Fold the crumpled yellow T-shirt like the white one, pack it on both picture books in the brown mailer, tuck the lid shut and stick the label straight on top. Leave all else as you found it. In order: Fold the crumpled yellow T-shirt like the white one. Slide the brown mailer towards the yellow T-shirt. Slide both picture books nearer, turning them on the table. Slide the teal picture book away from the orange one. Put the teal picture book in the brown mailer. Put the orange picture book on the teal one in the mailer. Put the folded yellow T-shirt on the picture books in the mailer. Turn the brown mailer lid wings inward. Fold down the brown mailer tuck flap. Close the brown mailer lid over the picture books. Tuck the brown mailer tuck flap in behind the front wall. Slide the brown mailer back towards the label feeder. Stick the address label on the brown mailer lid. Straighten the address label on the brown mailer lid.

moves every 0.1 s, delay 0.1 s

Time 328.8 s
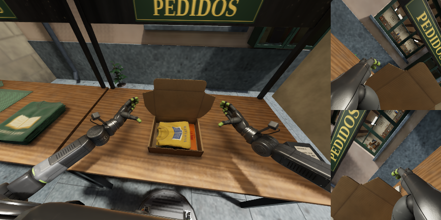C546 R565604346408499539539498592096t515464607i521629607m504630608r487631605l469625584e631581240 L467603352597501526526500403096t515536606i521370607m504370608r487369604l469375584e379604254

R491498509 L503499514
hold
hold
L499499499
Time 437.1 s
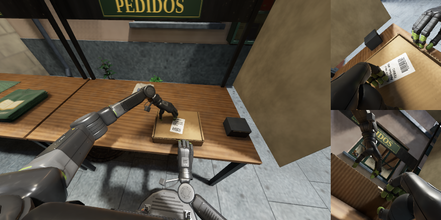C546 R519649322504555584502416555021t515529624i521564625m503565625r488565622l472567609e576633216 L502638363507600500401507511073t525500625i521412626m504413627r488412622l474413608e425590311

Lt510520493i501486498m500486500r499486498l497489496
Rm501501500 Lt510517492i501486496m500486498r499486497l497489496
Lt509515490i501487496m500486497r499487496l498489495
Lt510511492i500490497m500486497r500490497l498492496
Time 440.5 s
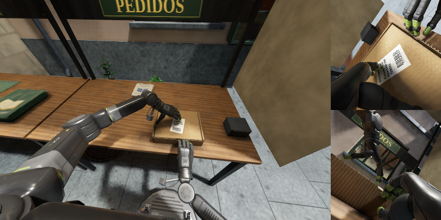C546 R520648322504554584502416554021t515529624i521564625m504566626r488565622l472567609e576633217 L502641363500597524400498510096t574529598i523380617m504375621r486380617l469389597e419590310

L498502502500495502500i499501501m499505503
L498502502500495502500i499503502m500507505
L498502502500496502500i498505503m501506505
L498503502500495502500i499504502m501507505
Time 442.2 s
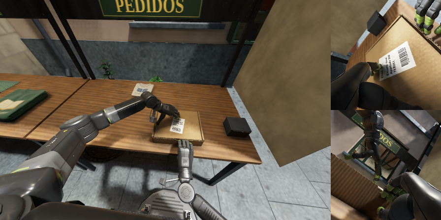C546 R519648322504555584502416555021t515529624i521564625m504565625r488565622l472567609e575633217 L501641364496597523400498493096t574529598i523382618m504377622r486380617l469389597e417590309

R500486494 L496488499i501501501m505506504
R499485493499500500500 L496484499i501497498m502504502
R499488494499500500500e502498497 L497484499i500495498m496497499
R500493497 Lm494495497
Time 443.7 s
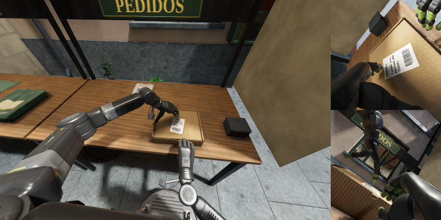C546 R519643319504556583502417556021t515529624i521564625m504565625r488565622l472567609e576632214 L499636364494597523400496493096t574529598i522380618m504377622r486380617l469389597e416587309

R499481504491503502500 L491487495497503488500t446473522i499520506l503510507
R498478506489504501500 L487485494496504485500t469480509m500511500r500510501l501509505
R498476508487504502500 L487484494496504483500t491502500i500507500m500509500r500509500l501507503
R498479509487504502500l500501500e483505518 L487485494495504482500i500510500m500512500r500512500l500507503
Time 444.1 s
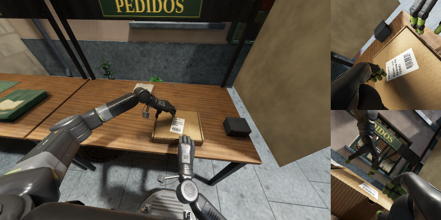C546 R519638321506564576505423564038t515520624i521574625m504574625r488574622l472576609e571633213 L497632363508598519400508496085t517504624i521403625m504405625r487401621l472400604e410589306

R499483511487503502500e490505529 L489489494495504482500t499504500i500513500m500512500r500512500l500501501
R499487512486503502500e493504537 L490492494495504482500t500494501i500513500m500512500r500512500l500503502
R499491513485503502500e492503538 L493497494496504482500t500491501i500513500m500512500r500512500l500507502
R500495513485504503500e487501535 L493499494496504482500t500488500i500512500m500511500r500512500l500509503
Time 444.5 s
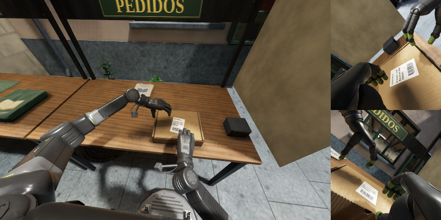C546 R519632324507577564510436576039t515520624i521574625m504574625r488574622l472577609e567635222 L494627360531594513405531500076t515508624i521416625m504418625r487415622l472404607e404593300

R500497515485503503500 L493501493496505482500t500489500i500505500m500505500r500505500l500511501
R501499517485503503500 L493502492496505482500t500489500i500505500m500503500r500505500l500508499
R501499519484503503500 L494503492497504482500t500488500r500503500
R501500520484503504500 L495504492497504482500t500489500l500507499
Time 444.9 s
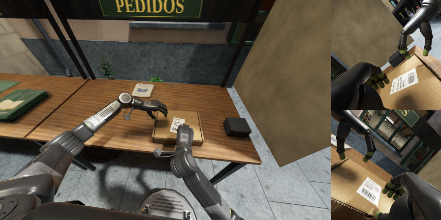C546 R518631329507588547516452587039t515520624i521574625m504574625r488574622l472577609e561636235 L492627357553585506415553503052t515494625i521426625m504428625r487425622l473419610e404600295

R501500521484503504500 L495505492497504482500t500488500
R502501521485503503500e487492536 L496507492496504482500t500497500i500502500m500501500
R502502520486502503500e495490538 L497508492496504484500t501488498i499507499m500504499
R502502518488502503500e498490533 L499508493497503486500t500496500i499500500m499500500
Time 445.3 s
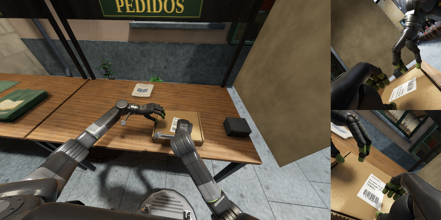C546 R518632336504596527521472594039t515520624i521574625m504574625r488574622l472577609e553634247 L490629354572570499430572505037t515482625i521429625m504429625r487428622l473426609e407608290

R502502514491502502500e499491525 L500507495498503490500t500491499i500503500m500501500
R501500510494502501500e500493519 L500506495499502493500t499501501i500496501m500498501
R501500505497501501500 L500502497499501496500
Li500497500
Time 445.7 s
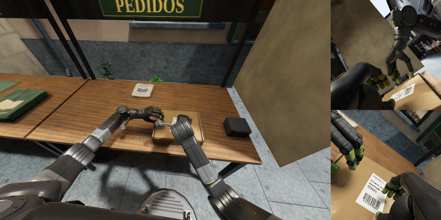C546 R518633341502599514524485596039t515520624i521574625m504574625r488574622l472577609e553630258 L490631352581558495442582505028t515475624i521432625m504430625r487428622l473426609e412612288

L501499499
hold
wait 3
R502499499 L502499499
R503499498
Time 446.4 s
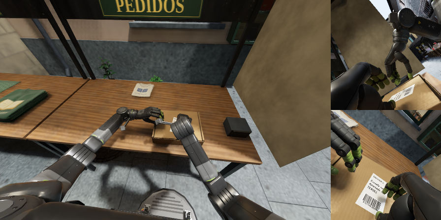C546 R518633342501599514524487596039t515520624i521574625m504574625r488574622l472577609e553630259 L490631352582556494444583504033t515477625i521429625m504429626r487428622l473426609e412612288

hold
hold
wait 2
Rt500496501i499504502m500496498r500499500
Rt500487501i498515502m500483487r500486494l501494499
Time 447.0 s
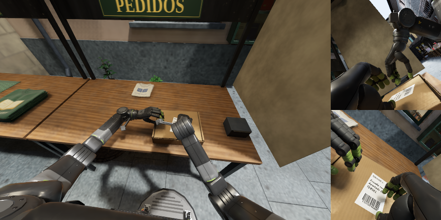C546 R519633342501599514524487596039t515520624i521574625m504574625r488574622l472577609e553630259 L490631352582556494444583504033t515477625i521429625m504429626r487428622l473426609e412612288

Rt500477501i496521501m501471467r501470476l504476491
Rt500476499i495526497m502475458r502468456l507462470
Rt500480497m502487464r500481455l505470455
Rr501494469l502487461
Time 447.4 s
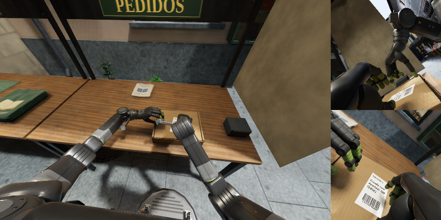C546 R519633342501599514524487596057t515499626i517596626m505546594r489546598l477552599e553630259 L490631352582556494444583504033t515477625i521429625m504429626r487428622l473426609e412612288

Rm500500492l501499481
Rm500500497r501500495l501500497
Rt500507501i500498501l500500498
Rt500513502i500492502
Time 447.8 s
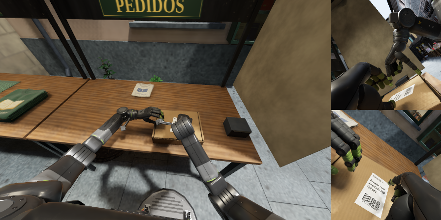C546 R519633342501599514524486596071t515488623i515605624m506543575r490540568l479538562e553630259 L490631352582556494444583504033t515477625i521429625m504429626r487428622l473426609e412612288

Rt500515500i499489502
Rt500513495i500488501
Rt500511489i500489495
Rt501511483i500491491
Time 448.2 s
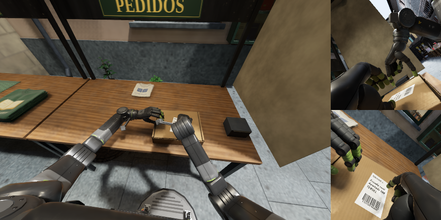C546 R519633342501599514524487596049t515504623i515594626m506543574r490540566l478539560e553630259 L490631352582556494444583504033t515477625i521429625m504429626r487428622l473426609e412612288

Rt500506490i500490485
Rt500505492i501491486
Rt500503498i500498501r500500499l501500499
Rt501511496i501493503m500500498r500500497l501501498
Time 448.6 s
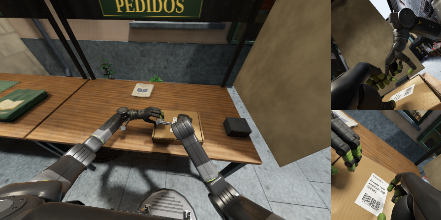C546 R519633342501599514524487596032t516514609i516580611m506543574r490540566l478539560e553630259 L490631352582556494444583504033t515477625i521429625m504429626r487428622l473426609e412612288

Rt500501500i500499498m500501500r499500500l501500500
Rt500504500i501492493m500500499r500500499l500500499
Rt500496500i499506498m500500501r500500501l500500501
Ri499503499r500500501
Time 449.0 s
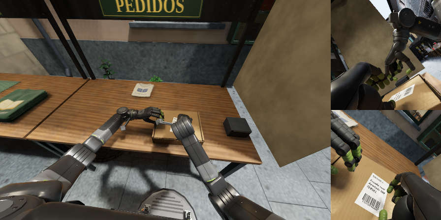C546 R519633342501599514524487596025t516520607i516575610m506544573r490540565l479539559e553630259 L490631352582556494444583504033t515477625i521429625m504429626r487428622l473426609e412612288

Ri500502498
hold
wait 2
Ri504495503
hold
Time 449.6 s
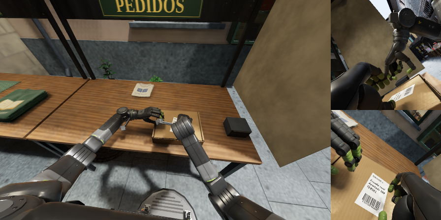C546 R519633342501599514524487596027t516517606i516576608m506543574r490540566l479539560e553630259 L490631352582556494444583504033t515477625i521429625m504429626r487428622l473426609e412612288

Ri504490497
Ri503490496
Ri502490496
Ri502491495
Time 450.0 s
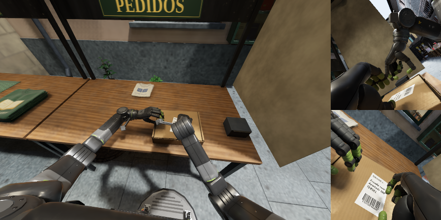C546 R519633342501599514524487596023t516517606i521567607m506543574r490540566l479539560e553630259 L490631352582556494444583504033t515477625i521429625m504429626r487428622l473426609e412612288

Ri501491495
Ri500492494
Ri499492494
Ri499493494
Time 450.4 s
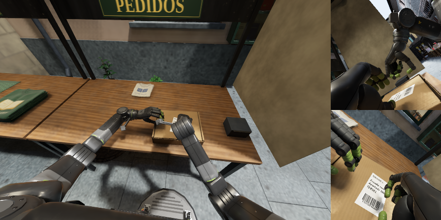C546 R519633342501599514524487596017t516517606i523556601m506543574r490540566l479539560e553630259 L490631352582556494444583504033t515477625i521429625m504429626r487428622l473426609e412612288

Ri499493493
Ri499494493
Ri498495493
R501501500499500500500i500495493
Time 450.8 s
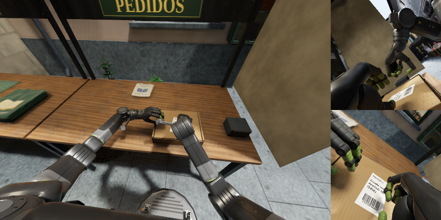C546 R519633342501599514524487596013t516517606i521547593m506543574r490540566l479539560e553630259 L490631352582556494444583504033t515477625i521429625m504429626r487428622l473426609e412612288

R501504500497500501500i500495492
R501509500495500501500i500496492
R501513500492500502500i500496492
R502514500491500502500i500497492
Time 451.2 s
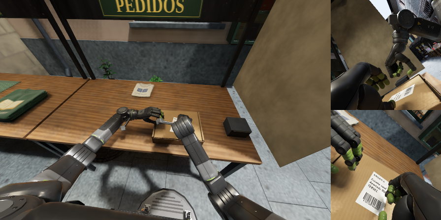C546 R519635342501599510524490596010t516517606i521541583m506543574r490540566l479539560e553630259 L490631352582556494444583504033t515477625i521429625m504429626r487428622l473426609e412612288

R502513501492500503500i500497493e490499500
R502511500494500502500i499497494e487500497
R501509499495500502500i499497496e487501496 L501499498
R501507499e492501498
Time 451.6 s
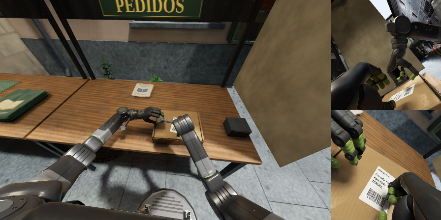C546 R519641342498600500524501597008t516517606i520537574m506543574r490540566l479539560e550630259 L490632352582557494444583504033t515477625i521429625m504429626r487428622l473426609e412612288

R501505500
R501505500
R501505499500500500500
R501505499
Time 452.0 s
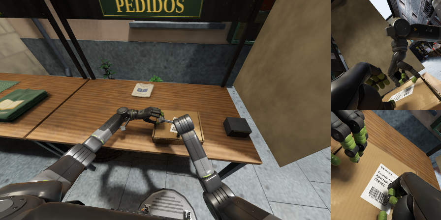C546 R519643342497600497524504597007t516517606i520535572m506543574r490540566l479539560e548630258 L490631352582556494444583504033t515477625i521429625m504429626r487428622l473426609e412612288

R501504500
R501503501
R501501501
R502499502
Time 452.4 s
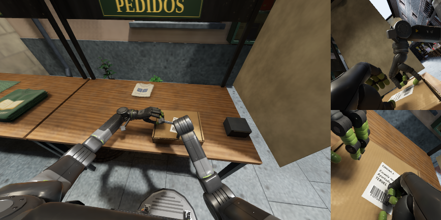C546 R519645343497600497524504597007t516517606i520535572m506543574r490540566l479539560e548630258 L490631352582556494444583504033t515477625i521429625m504429626r487428622l473426609e412612288

R502499502
R502500503
R502500502
R502500502
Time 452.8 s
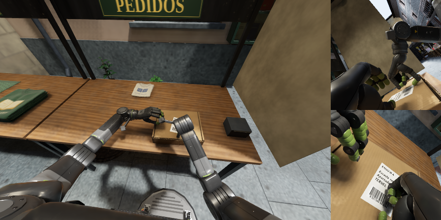C546 R519645344497600497524504597007t516517606i520535572m506543574r490540566l479539560e548630259 L490631352582556494444583504033t515477625i521429625m504429626r487428622l473426609e412612288

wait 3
R501501500
R501502499
R501503499
hold
hold
